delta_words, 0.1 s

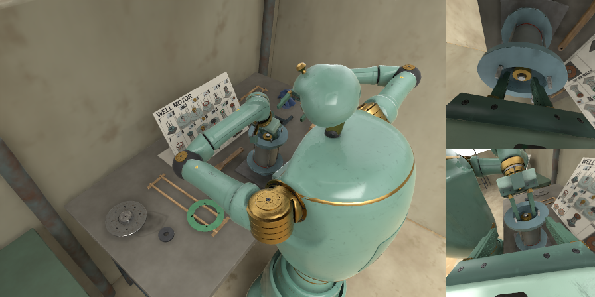R 254 695 899, -68 31 -66, -70 0 72, 100. L 165 746 832, 30 88 36, -77 0 64, 44. Base. Camera 952, -1 70 71, 100 1 0

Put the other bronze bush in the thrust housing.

R right 0 L up 7 tipaway 0 B500500500
